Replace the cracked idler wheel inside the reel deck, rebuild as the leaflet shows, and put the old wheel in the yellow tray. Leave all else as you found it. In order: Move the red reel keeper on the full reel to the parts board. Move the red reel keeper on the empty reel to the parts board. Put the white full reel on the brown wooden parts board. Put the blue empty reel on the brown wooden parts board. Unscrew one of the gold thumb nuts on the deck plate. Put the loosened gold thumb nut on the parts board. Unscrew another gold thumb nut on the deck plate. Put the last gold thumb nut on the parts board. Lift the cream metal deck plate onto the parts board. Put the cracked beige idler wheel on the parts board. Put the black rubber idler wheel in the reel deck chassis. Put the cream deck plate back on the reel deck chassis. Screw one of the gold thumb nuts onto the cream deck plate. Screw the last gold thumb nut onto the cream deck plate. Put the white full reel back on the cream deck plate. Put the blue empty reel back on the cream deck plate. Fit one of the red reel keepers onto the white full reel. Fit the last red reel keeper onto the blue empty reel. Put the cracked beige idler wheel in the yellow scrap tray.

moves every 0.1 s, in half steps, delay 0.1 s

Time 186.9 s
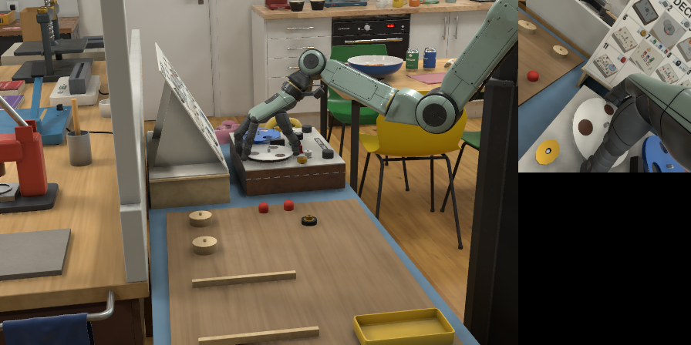C520 R502643680494600494402493480115t520477641i527616652m505616650r484615645e608610657

Rt500508503i499497500m500497500
R498500501t499508503i499496500m500496500
R499496498t499509503i499495500
R499494498t498510503i499494500
R500492500
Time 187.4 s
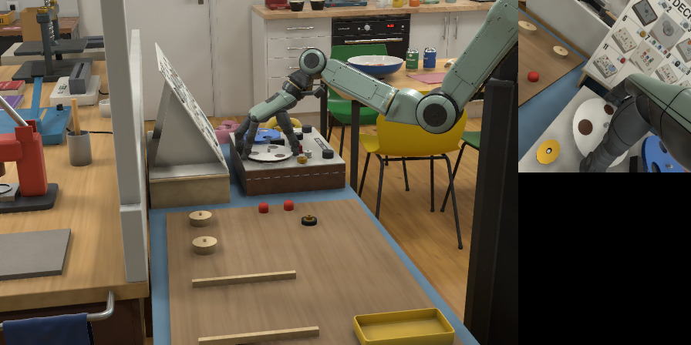C520 R503643680494600494402493480115t522480643i528615652m505616650r484613645e608610657

R498492501t498511502i499493500m500494500
Rt498512502i499494500m500493500
R497500500
Rt497511502i500498499
Rt499509502i500499499
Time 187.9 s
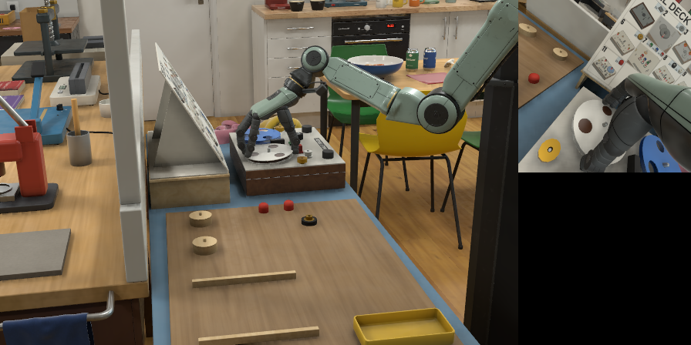C520 R503641680494600494402492480108t523483644i527608653m505612650r484612645e609611657

Rt499504501m500499500
R494500499t500500499i500501500m500501500
Rt499499499i500502500r500501500
Rm500502500r500502500
Rt499500500i500503500m500502500
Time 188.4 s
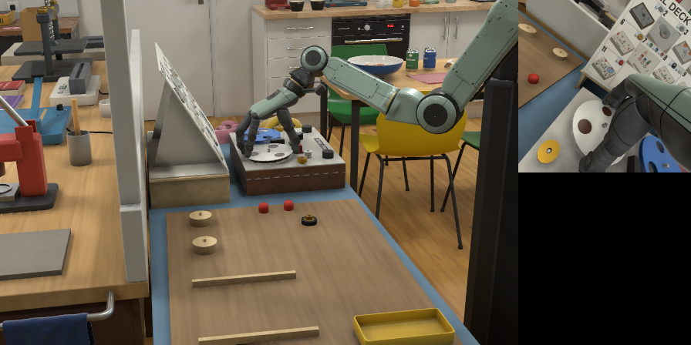C520 R503641680494600494402493480112t523480643i527608653m505613650r484613645e609611657

Rt499499499i500505499m500503500r500503500
Rt505494496i500514496m500507500r500507500
Rt503489493i500524491m500514498r500513499
Rt496487492i501526487m500518494r500517495
Rt493492495i501519490m500516492r500515494
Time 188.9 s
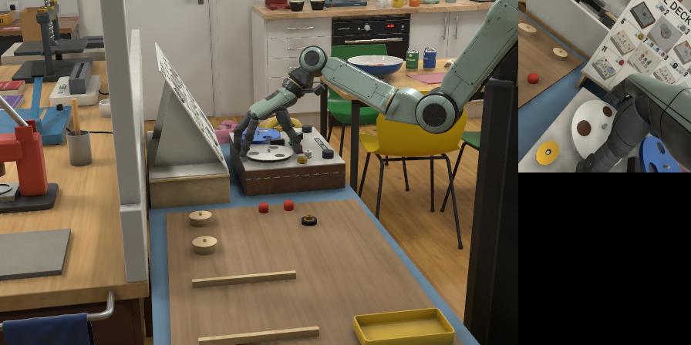C520 R503641680494600494402493480115t525471638i527630647m505628648r484628644e608610657

Rt495496498m500511493r500512493
Rt500502501m501506497
Rt500503502
hold
Rt500503501
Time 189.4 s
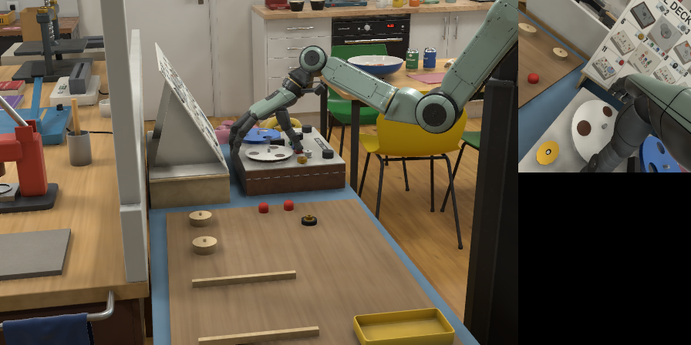C520 R503641680494600494402493480115t520471638i527638641m506640642r484640637e608610657

hold
Rt500503502
R504506499502500496500
R507510500501500494500
R507510500500500497500
R504508499500500497500
hold
